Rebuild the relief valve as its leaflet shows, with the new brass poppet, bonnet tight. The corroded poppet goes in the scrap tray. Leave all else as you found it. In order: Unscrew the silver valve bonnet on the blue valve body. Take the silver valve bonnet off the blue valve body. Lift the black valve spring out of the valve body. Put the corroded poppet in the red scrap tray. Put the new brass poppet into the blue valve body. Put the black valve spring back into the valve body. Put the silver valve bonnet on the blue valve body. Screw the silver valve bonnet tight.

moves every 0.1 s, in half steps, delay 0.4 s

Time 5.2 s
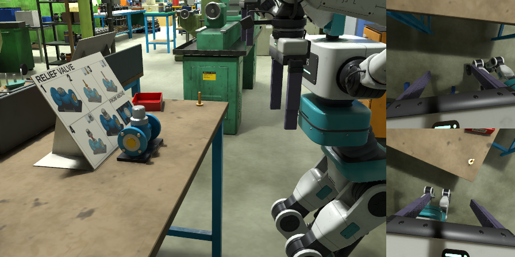C520 R553547605499600499498501600128e578514666 L549567441501600502497498600128e624518438

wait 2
L500500500502500501500
L503502499504500502500
L504504497505502504500
L504508495506502505500e515514492
L504510495510502507500e518516491
L505510498512504508500e519524487
L504514500514504509500e518530484
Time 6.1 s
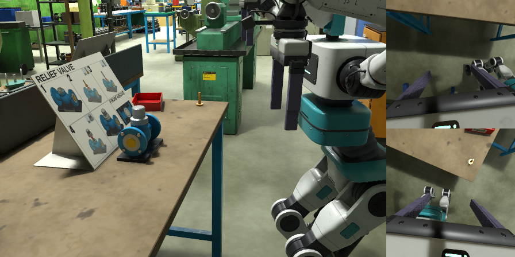C520 R553547605499600499498501600128e578514666 L550568441498600505497495600128e625519436

L501516503515506509500e517536482
L499518506516508512500e517542482
L495520511518510513500e516548481
L491520518520512514500e511550481
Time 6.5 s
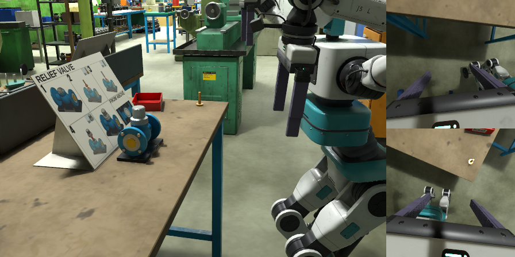C520 R553547605499600499498501600128e578514666 L551570440493599513500487599128e629525434

L486518524522516515500
L481518531521518516500
L477516540520520518500e492558485
L472510551519524520500e483562485
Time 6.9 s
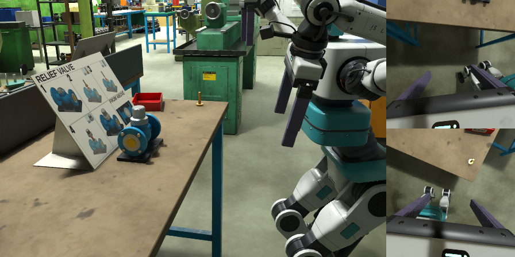C520 R553547605499600499498501600128e578514666 L549574444484594530511472595128e633535429

L466506559519526520500e473558487
L464502567519528520500e465552490
L465498574517530519500e455548492
L468496582514530513500e442546497
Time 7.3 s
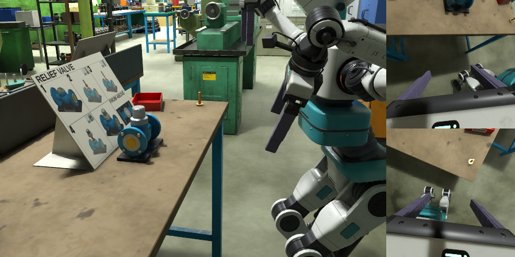C520 R553547605499600499498501600128e578514666 L544577452478586545529462588128e631548426

Re502498501 L474498589510530507500e430538503
Re500500500 L481498593506532501500e423526508
L487492593501532498500e414512513
L491490593495532497500e414502519
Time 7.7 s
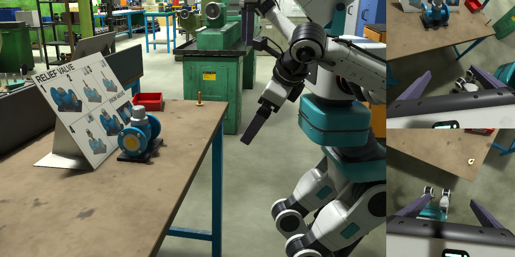C520 R553547605499600499498501600128e578514666 L536576472481576562555456571128e620559425

Re500498500 L498488590489532499500e415488526
Re501500498 L502486585484530501500e420474529
L506484576479528501500e429464533
L508482568477526502500e434454537
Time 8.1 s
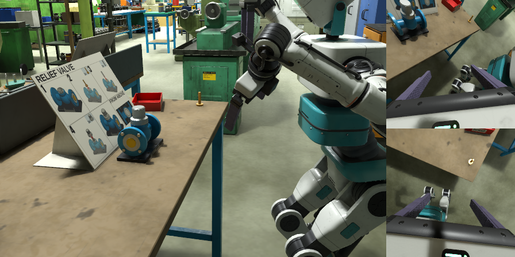C520 R553547605499600499498501600128e578514666 L534575492497577564570456556128e602562428

L510482558474524503500e438448542
L512482550473520505500e449442542
L512484541472518507500e461442541
L511486534472514507500e471442539
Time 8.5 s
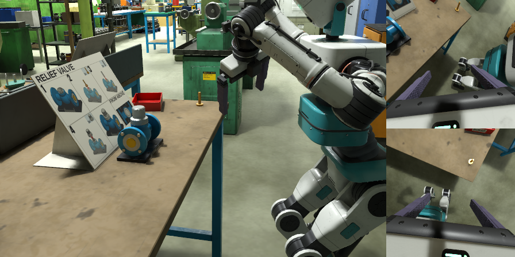C520 R553547605499600499498501600128e578514666 L536572509509587549582466546128e585554435

L510486527472512507500e477442540
L509486519472510507500e482446538
L507488512474506508500e488452534
L505490509479504508500e494456531
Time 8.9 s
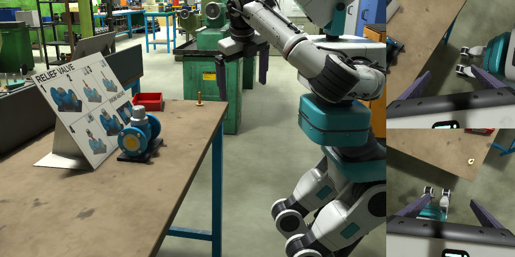C520 R553547605499600499498501600128e578514666 L539569517509596528589479542128e576541445

L504490506481504507500e496462527
L503490504484502506500e498468523
L503494504488502503500e499476517
L504496502492502503500
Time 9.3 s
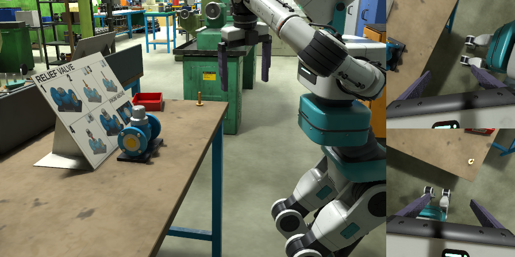C520 R553547605499600499498501600128e578514666 L540567520505599511591491540128e573530452

hold
L500498500
L498500499500500500500
L500500500
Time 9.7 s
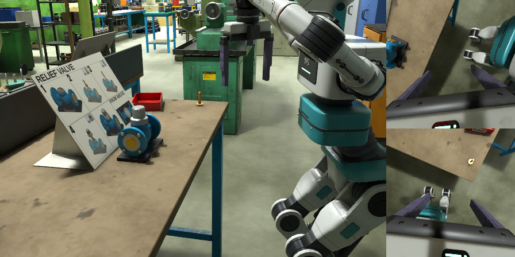C520 R553547605499600499498501600128e578514666 L541565520502600501592498539128e572525456

hold
B500500501
B501500507
B502500517
B503500529
R499500497 B505500540
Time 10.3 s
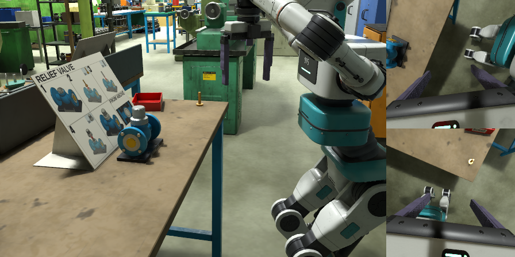C520 R553547605499600499498501600128e578514666 L541565520502600500592498539128e573525456

B506500550
L499500497 B507500558
B507501565
B508501570
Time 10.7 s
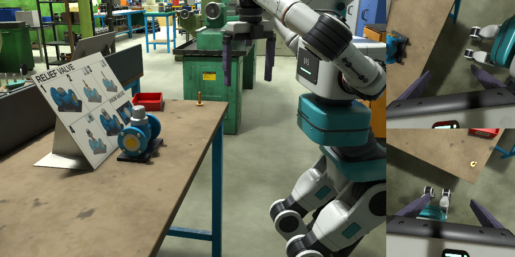C520 R549547600499600499492501600128e568514661 L543565514502600500589498545128e580525452

B509501574
B509500577
B509500577
R501500498 L502500501 B509501575
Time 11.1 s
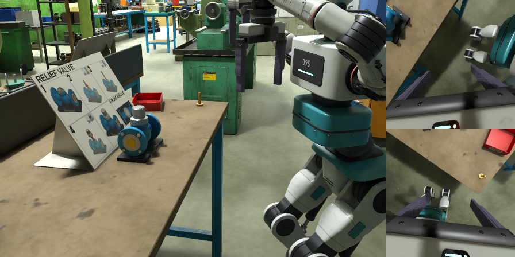C520 R540547580500600499471501596128e547514645 L551565495502600501578498563128e600525442

B508501572
B507501568
B507500561
B506500552
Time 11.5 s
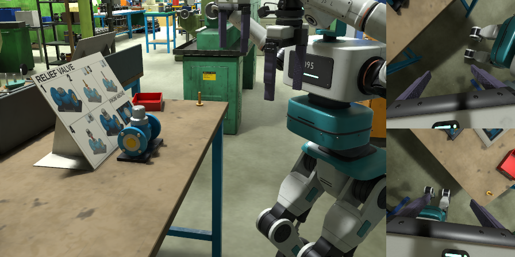C520 R534547556500600499449501586128e526514622 L566565477501600501561498579128e625525437

R499500502 B505500543
B504500533
B503500522
R499500502 L497500501 B501500511
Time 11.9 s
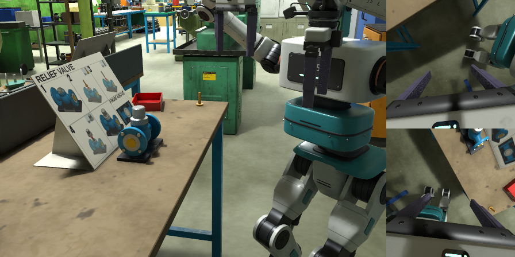C520 R534547537500600499434501575128e514513600 L580565465501600502545498589128e646525437

R498500504 B504500498
B512500483
B523500469
L495502497 B534499456
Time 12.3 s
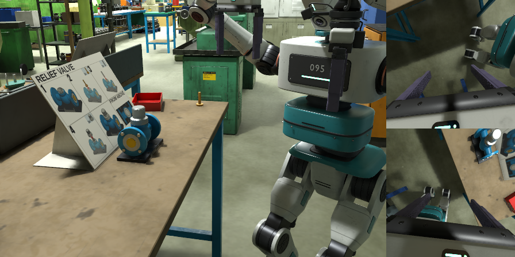C520 R535547530501600499428501570128e510514591 L586565461501600502538498592128e654525438

B543498445
R497502501 B550497437
L497500501 B554496431
B556496428
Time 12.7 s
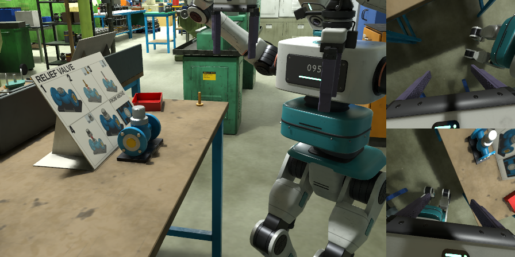C520 R527547532500600499435501576128e507514594 L571565458501600501546498589128e637525429

R499500502 L499500502 B555496428
B552497432
B547497438
B540498447
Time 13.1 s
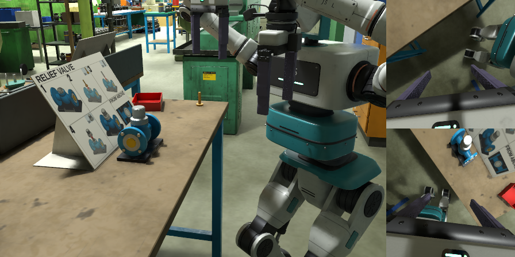C520 R508547536500600499449501586128e499514603 L539565456501600501561498579128e591525415

B532499458
B522499471
B511500485
R501498498 L504498500
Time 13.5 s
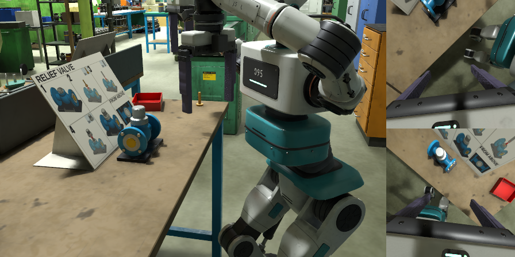C520 R489547546500600499468501595128e494514613 L502565461502600501576498565128e548525410

hold
hold
hold
hold
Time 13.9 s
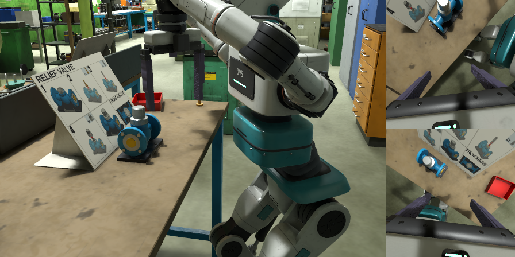C520 R482547551500600498475502597128e492514615 L489565465502600501581498559128e536525410

hold
R495506491500528500460e520478500
R489512481500560500460e537460496
R486516473500582500460e533462487
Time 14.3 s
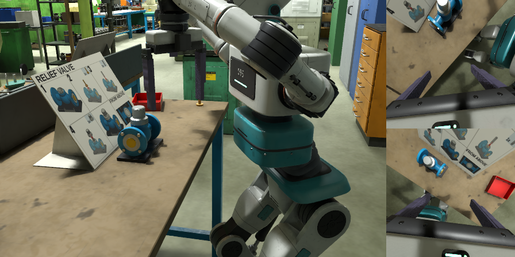C520 R483547550500600499475501597128e493514615 L490565465502600501580498559128e536525410

R482518467500594500500e518472480
R480520466499598502460e513476477
R482522467499600502476e514476476
R484522468497602501500e507482475
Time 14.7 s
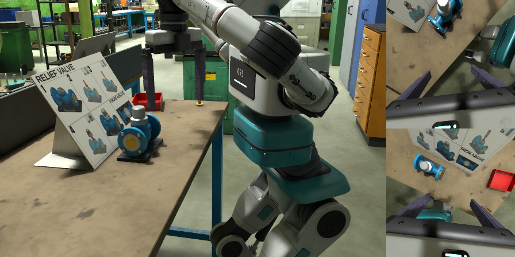C520 R481549546500600499514501599113e498507614 L490565465502600501580498559128e536525410

R482520467498602499500
R482522467500602500500
R482522467499600502500e514478465
R482522467499600502500e514480465
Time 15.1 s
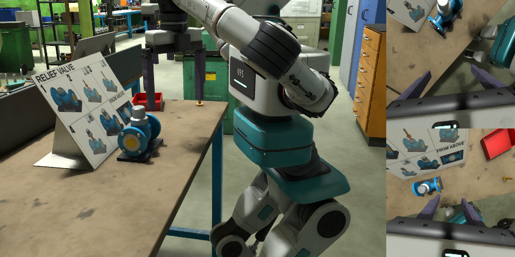C520 R477553539499600500572501569068e500502608 L490565465502600501580498559128e536525410

R482522467500602500500e500492467
R482522467500602500500e493498468
R484522468499602502500e489502471
R484522468499602502500e492500470
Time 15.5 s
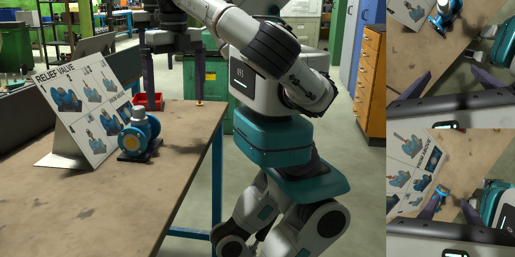C520 R473559530499600501599501489068e502498599 L490565465502600501580498559128e536525410

R484522468499600502500e489504471
R483522470500600500500e494502466
R483522470498602499500e493504468
R481520469499602502500e493504468
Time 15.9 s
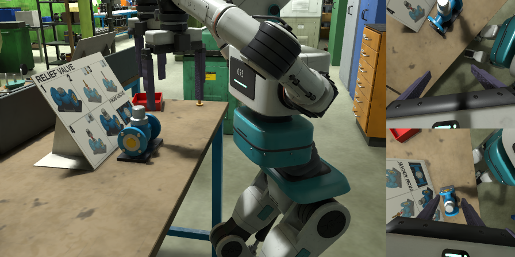C520 R469563524500600502570501429068e500498592 L490565465502600501580498559128e536525410

R482522467499602502500e489506466
R484524468500602500500e488510465
R484524468500600500500e490510464
R488524474500598500500e490510473
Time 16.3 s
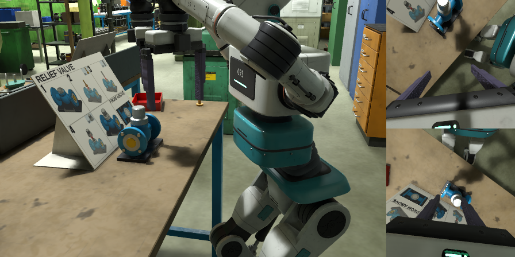C520 R464568517501600501491501400068e498499584 L490565465502600501580498559128e536525410

R491524482500594500500e493506481
R492520489499576502500e491508491
R494512493499552502500e493508497
R497506496500526500500
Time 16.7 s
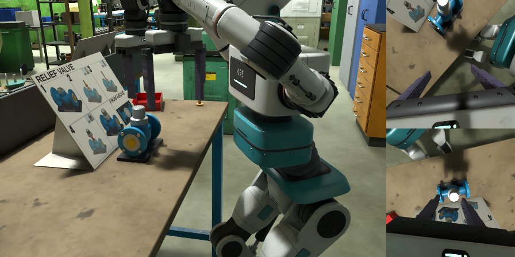C520 R461573511502600501431502428068e496501577 L490565465502600501580498559128e536525410

R500502500500508500500
hold
hold
R498520504
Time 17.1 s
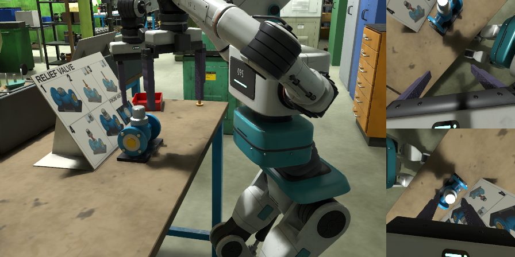C520 R459577510501600500405501470068e495503575 L490565465502600501580498559128e536525410

R498540508
R500550509
R501550503
R502542501
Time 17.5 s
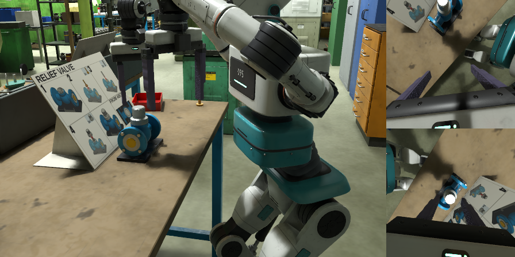C520 R459578510501600500404501471068e494503576 L490565465502600501580498559128e536525410

R500532500
R500518500
hold
hold
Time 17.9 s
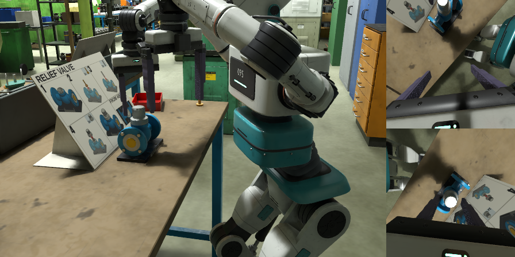C520 R459589511501600500404501471068e492505577 L490565465502600501580498559128e536525410

R500498500500500500460
R500498500500500500460
R500500500500500500460
hold
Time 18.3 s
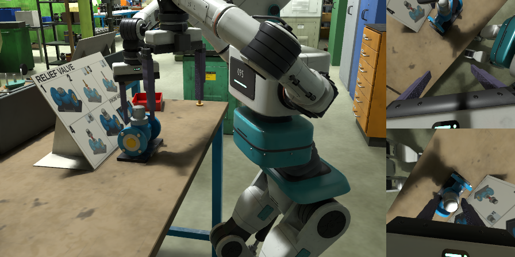C520 R459591511501600500404501471068e491505576 L490565465502600501580498559128e536525410

R502500501500500500460
R502500501500500500490
R502500501500500500490
R502500501500500500490
hold
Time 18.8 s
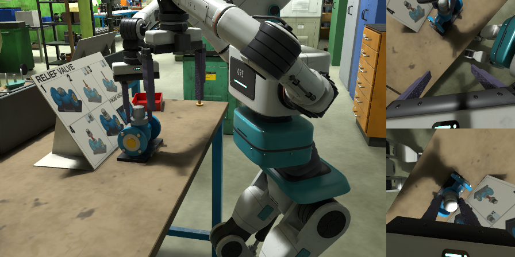C520 R459591511501600500404501471054e492505577 L490565465502600501580498559128e536525410

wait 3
R502500501500466500500
R502500501500430500500
R502500501500406500500
R502500501500396500500
R502500501500392500500
R502500501500392500500e480524510
R502500501501392498500
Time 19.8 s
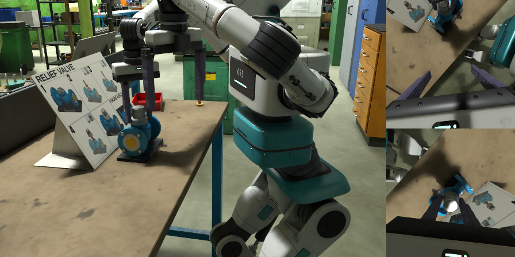C520 R459591511501600500425501434054e488509579 L490565465502600501580498559128e536525410

R502500501501392498500
R502500501500392500500
R502500501500392500500
R502500501500392500500e486520502
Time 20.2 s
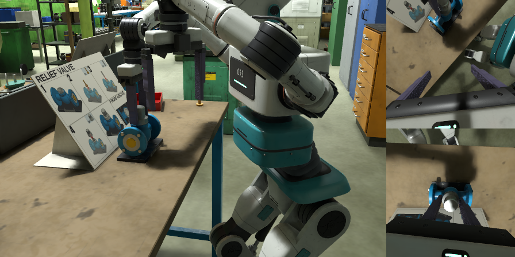C520 R459591510500600501486501401054e484514582 L490565465502600501580498559128e536525410

R502500501502392501500
R502500501502394501500
R502500501502394501500
R502500501502392501500
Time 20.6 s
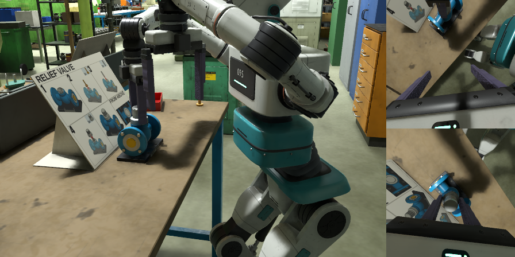C520 R460591509499600501571501430054e480520583 L490565465502600501580498559128e536525410

R502500501502392501500e491518500
R502500501502394501500
R502500501500394500500
R502500501500392500500
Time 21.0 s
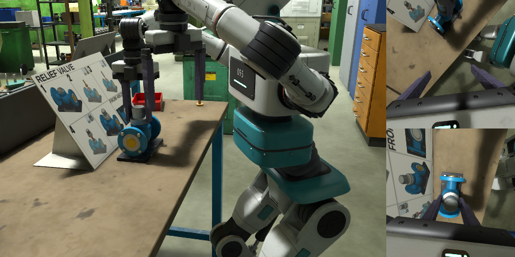C520 R461591510499600500600501503054e476525584 L490565465502600501580498559128e536525410

R502500501500392500500e493514501
R502500501500394500500
R502500501500394500500
R502500501500392500500
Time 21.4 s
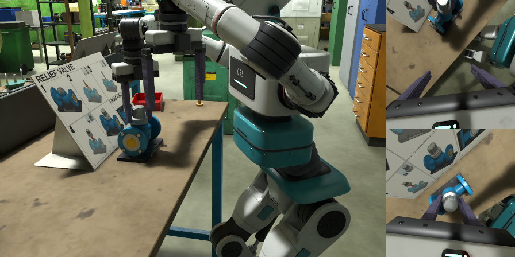C520 R461591510499600500573501568054e474530584 L490565465502600501580498559128e536525410

R502500501500396500500
R503500499500416500500
R503500499500440500515e499504502
R503500499498468499510
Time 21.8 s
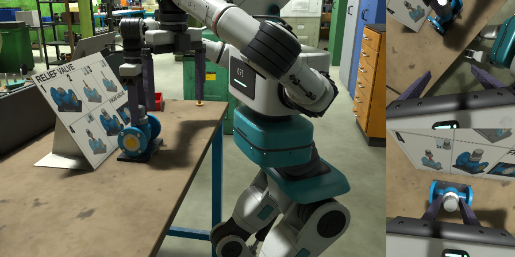C520 R461591511500600499491501600054e473533583 L490565465502600501580498559128e536525410

hold
R503500499500498500500
hold
hold
